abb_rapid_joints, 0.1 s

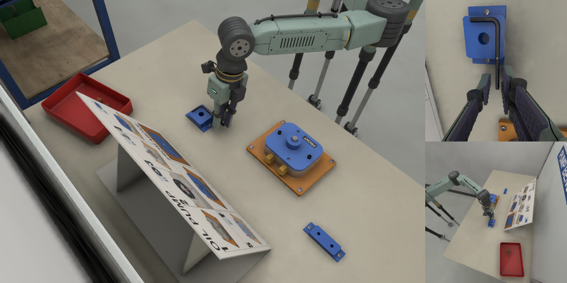R joints -58 101 86 86 -95 -86 -121, 814 141 35, 16 1 -99, -99 -4 -16, 16. Torso joints 617. Base. Camera 1191 578 766, -36 -45 -82, -78 63 -1
MoveAbsJ [-57.9,100.7,86.4,86.1,-95.3,-86.3,-121.0], vmax, fine, tool0;
g_MoveTo 16.0;
Set_torso [617.4];
Set_base [0.0,0.0,0.0];

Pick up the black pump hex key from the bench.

MoveAbsJ [-67.3,98.2,85.1,101.7,-83.9,-73.7,-129.1], vmax, fine, tool0;
